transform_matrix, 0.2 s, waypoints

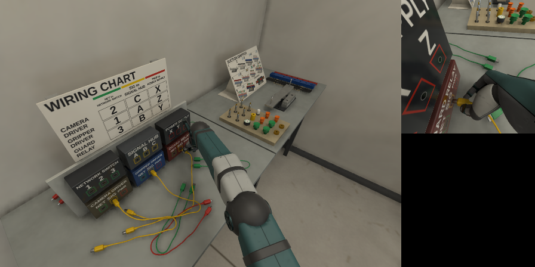R 387 733 50, -39 56 -73, 84 -10 -53, 3, tips 11 34 123, 16 59 126, 6 45 62. Base. Head 46 41. Camera -1 234 710, 53 54 -66, 72 -70 0
matrix: 0.369 0.842 -0.394 0.387 0.824 -0.100 0.558 0.733 0.431 -0.530 -0.730 0.050; gripper: 0.003; thumb: 0.011 0.034 0.123; index: 0.016 0.059 0.126; middle: 0.006 0.045 0.062
base: 0.000 0.000 0.000
head: 0.798 0.719

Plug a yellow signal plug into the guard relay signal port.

matrix: 0.368 0.841 -0.396 0.386 0.824 -0.098 0.559 0.735 0.432 -0.532 -0.729 0.050; gripper: 0.000; thumb: 0.015 0.052 0.117; index: 0.019 0.040 0.119; middle: 0.006 0.046 0.062
